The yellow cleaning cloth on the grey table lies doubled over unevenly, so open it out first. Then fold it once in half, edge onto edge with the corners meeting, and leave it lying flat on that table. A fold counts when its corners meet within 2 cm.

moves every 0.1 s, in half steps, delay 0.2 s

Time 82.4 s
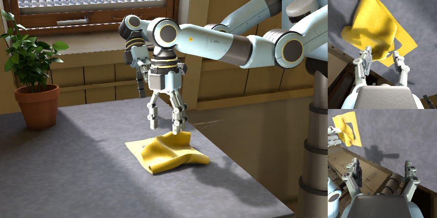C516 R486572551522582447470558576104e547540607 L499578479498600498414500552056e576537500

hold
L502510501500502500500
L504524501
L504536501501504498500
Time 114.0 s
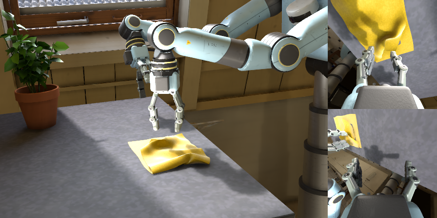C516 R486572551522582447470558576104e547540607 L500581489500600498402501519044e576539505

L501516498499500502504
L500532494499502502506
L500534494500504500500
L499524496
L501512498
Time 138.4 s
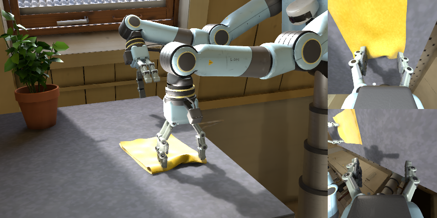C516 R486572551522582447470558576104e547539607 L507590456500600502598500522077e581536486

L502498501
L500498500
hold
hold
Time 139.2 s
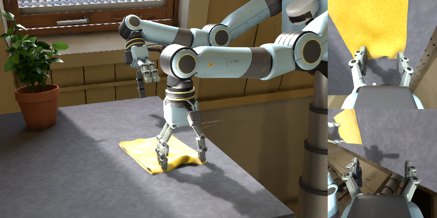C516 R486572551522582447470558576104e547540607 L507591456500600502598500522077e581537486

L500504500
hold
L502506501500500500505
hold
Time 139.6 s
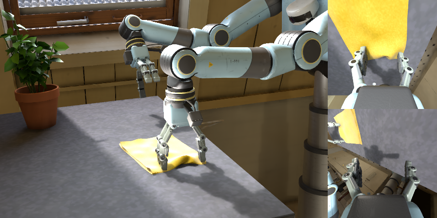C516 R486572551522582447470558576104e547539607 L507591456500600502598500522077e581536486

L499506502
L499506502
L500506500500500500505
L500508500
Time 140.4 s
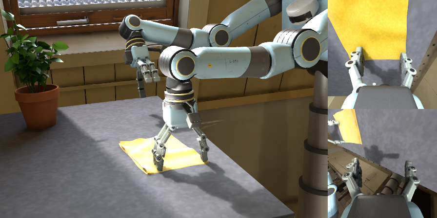C516 R486572551522582446470558576104e547540607 L507592456500600502598500522091e581535486

hold
hold
L500496500
L500492500
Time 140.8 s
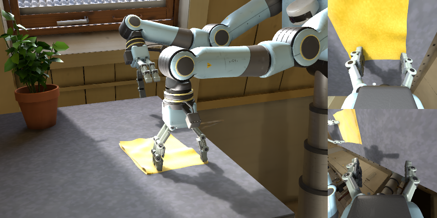C516 R486572551522582446470558576104e547540607 L507592456500600502598500522091e580534486

L499480502
L501468504
L500464506
L499468508
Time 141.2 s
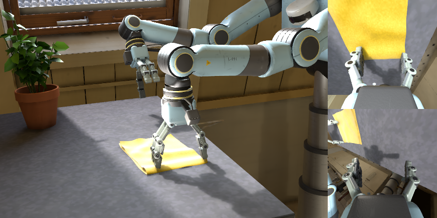C516 R486572551522582447470558576104e547539607 L506588457500600502598500522092e580534486

L498480506
hold
hold
L496500518500496500500
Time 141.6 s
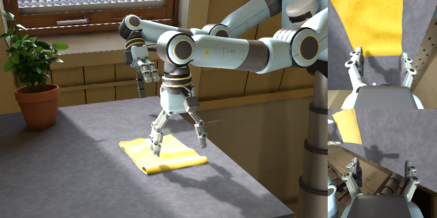C516 R486572551522582447470558576104e547539607 L506584458500600502598500522092e580534486

L489500539499492502500
L480502561499488502500
L476500572499484502500
L473502582499482502500
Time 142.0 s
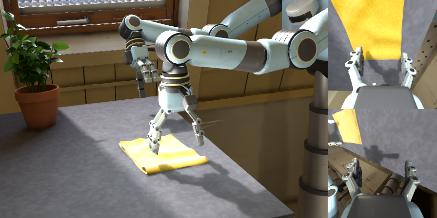C516 R486572551522582447470558576104e547540607 L504584465499600501596501527092e579536491

L472502583499482502500
L471502587500482500500
L471502585499482502500
L471504585501482503500
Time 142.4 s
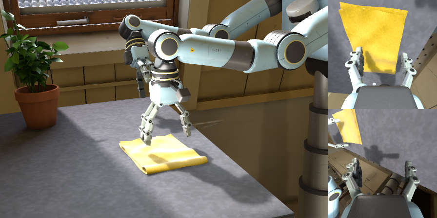C516 R486572551522582447470558576104e547539607 L498585482498600501592502540092e576536501

L474506584501484503500
L477512568499490502500
L485518550
L493520527
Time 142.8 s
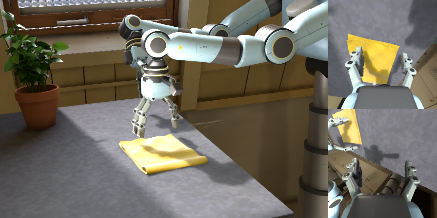C516 R486572551522582447470558576104e547539607 L492587499497600500587503550092e573534510

L499518510
L500510500
hold
hold
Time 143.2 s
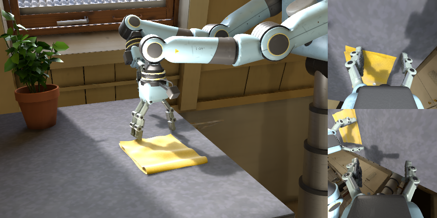C516 R486572551522582447470558576104e547540607 L491590503497600500587503550092e572533512

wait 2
L502504501
L502508501
L500510500
L500510500
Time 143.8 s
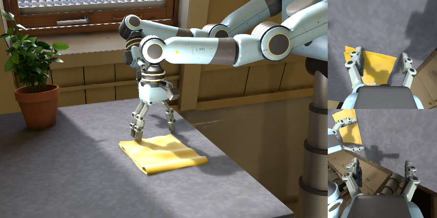C516 R486572551522582447470558576104e547540607 L491591503497600500587503550092e573533512

L500510500
L500498500
L500498500
hold
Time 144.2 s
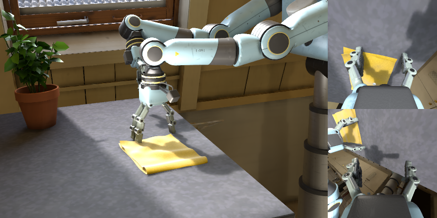C516 R486572551522582446470558576104e547540607 L491592503497600500587503550092e572532512

hold
hold
hold
hold
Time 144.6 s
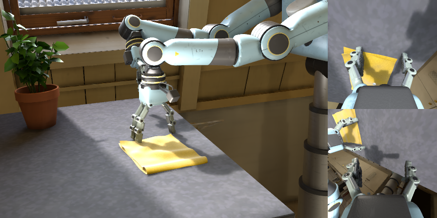C516 R486572551522582447470558576104e547540607 L491592503497600500587503550092e572533512

hold
L500502500
L499502502500504500500
L499504504500508500500
L499504504499510502500
L499502504499508502500
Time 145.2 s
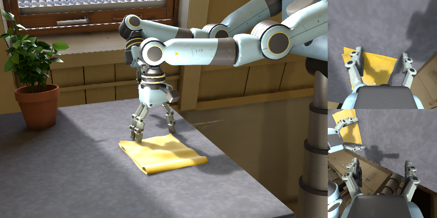C516 R486572551522582447470558576104e547539607 L491592503497600500587503549092e572532512

hold
hold
L500490500
L503478499
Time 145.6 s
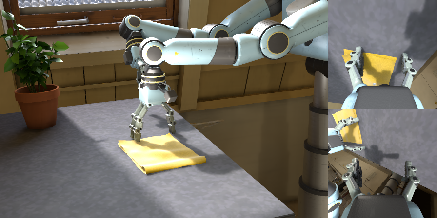C516 R486572551522582447470558576104e547540607 L491592504496600500590503544092e572532512

L504458495
L508446490501500503504
L518436472499498508500
L529436457498494512507
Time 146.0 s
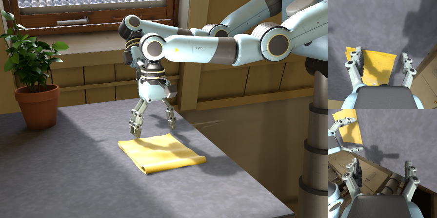C516 R486572551522582447470558576104e547539607 L491586503496600500590504544092e573534512

L537436447499492515500
L537436447499494515500
L534440448497494514500
L530444453498494512504
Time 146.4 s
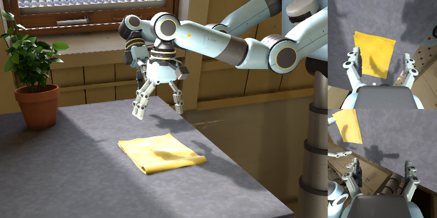C516 R486572551522582446470558576104e547539607 L496574495487599499587512547100e578543510

L525456464499496508500
L518466472500496506500
L511482485
hold
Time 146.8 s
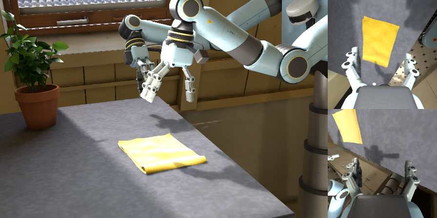C516 R486572551522582447470558576104e547539607 L503562485477597498583521551104e582548503

L500500500500500500500
hold
hold
L502498501
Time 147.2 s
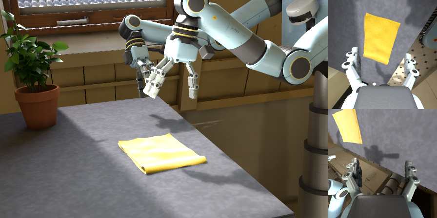C516 R486572551522582447470558576104e547540607 L503560484476597497583522552104e582548502

hold
hold
hold
hold
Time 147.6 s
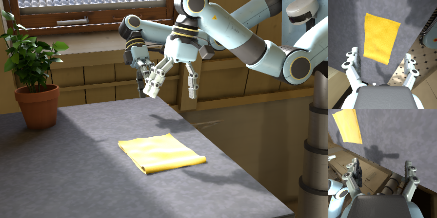C516 R486572551522582447470558576104e547540607 L503560484476597497583522552104e582548502

hold
hold
hold
hold
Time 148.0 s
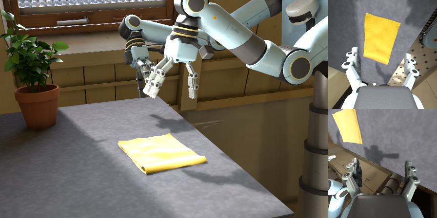C516 R486572551522582447470558576104e547540607 L503560484476597497583522552104e582548502

done
